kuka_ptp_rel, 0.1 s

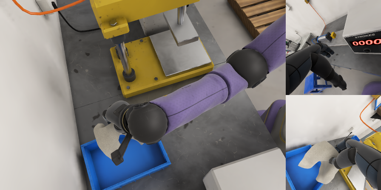R joints 51 26 13 60 -31 -102 71, 503 -621 305, 4 -2 -100, -31 -95 1, 0, tips 17 37 104, 26 48 106, 7 48 106. L joints 32 1 -65 110 -1 -109 65, 353 -42 226, -8 0 -100, -100 0 8, 83, tips 17 11 104, 26 -92 107, 7 -92 107. Torso joints 498. Camera 618 -421 868, -35 -30 -89, -48 87 -11

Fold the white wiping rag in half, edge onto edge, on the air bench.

R: PTP_REL {A1 -4.48, A2 -0.09, A3 1.10, A4 5.63, A5 2.12, A6 0.16, A7 -3.48}
R: GRIP(0.3)
